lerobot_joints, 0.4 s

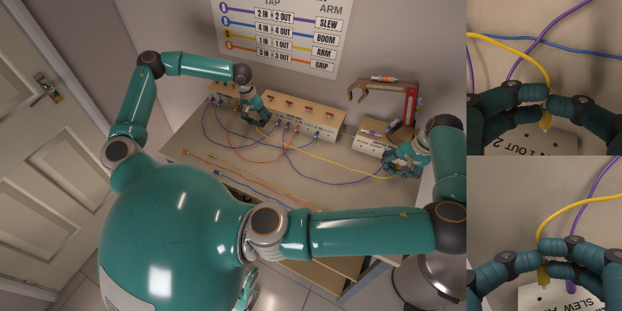R joints 120 97 -100 84 117 -77 -76, 523 -457 53, 3 18 -98, 11 98 18, 0, tips 0 -10 129, 12 3 131, -12 9 131. L joints 130 54 -96 97 110 -65 -16, 527 33 54, 2 -21 -98, -13 97 -21, 0, tips 0 10 129, 12 -5 130, -12 -9 131. Torso joints 367. Base. Camera -105 -336 826, 47 39 -79, 51 -85 -12
{"right_j1.pos": 120.0, "right_j2.pos": 96.9, "right_j3.pos": -100.1, "right_j4.pos": 83.8, "right_j5.pos": 116.6, "right_j6.pos": -76.7, "right_j7.pos": -76.0, "right_grip.pos": 0, "right_thumb_x.pos": 0.0, "right_thumb_y.pos": -10.3, "right_thumb_z.pos": 129.4, "right_index_x.pos": 11.5, "right_index_y.pos": 2.9, "right_index_z.pos": 131.2, "right_middle_x.pos": -11.5, "right_middle_y.pos": 9.0, "right_middle_z.pos": 130.6, "left_j1.pos": 129.9, "left_j2.pos": 53.7, "left_j3.pos": -95.6, "left_j4.pos": 96.8, "left_j5.pos": 110.2, "left_j6.pos": -64.9, "left_j7.pos": -16.5, "left_grip.pos": 0, "left_thumb_x.pos": 0.0, "left_thumb_y.pos": 10.3, "left_thumb_z.pos": 129.1, "left_index_x.pos": 11.5, "left_index_y.pos": -4.6, "left_index_z.pos": 129.9, "left_middle_x.pos": -11.5, "left_middle_y.pos": -8.6, "left_middle_z.pos": 131.0, "t1.pos": 366.6, "forward.pos": 0.0, "left.pos": 0.0, "turn_left.pos": 0.0}

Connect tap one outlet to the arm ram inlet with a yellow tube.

{"right_j1.pos": 116.8, "right_j2.pos": 94.6, "right_j3.pos": -99.8, "right_j4.pos": 78.3, "right_j5.pos": 118.0, "right_j6.pos": -75.1, "right_j7.pos": -86.6, "right_grip.pos": 0, "right_thumb_x.pos": 0.0, "right_thumb_y.pos": 2.7, "right_thumb_z.pos": 121.4, "right_index_x.pos": 11.5, "right_index_y.pos": -9.2, "right_index_z.pos": 124.2, "right_middle_x.pos": -11.5, "right_middle_y.pos": -1.0, "right_middle_z.pos": 124.5, "left_j1.pos": 126.8, "left_j2.pos": 50.0, "left_j3.pos": -94.1, "left_j4.pos": 92.0, "left_j5.pos": 108.7, "left_j6.pos": -63.7, "left_j7.pos": -26.5, "left_grip.pos": 0, "left_thumb_x.pos": 0.0, "left_thumb_y.pos": 0.3, "left_thumb_z.pos": 123.1, "left_index_x.pos": 11.5, "left_index_y.pos": 2.4, "left_index_z.pos": 125.9, "left_middle_x.pos": -11.5, "left_middle_y.pos": 1.4, "left_middle_z.pos": 126.0, "t1.pos": 366.6, "forward.pos": 0.0, "left.pos": 0.0, "turn_left.pos": 0.0}
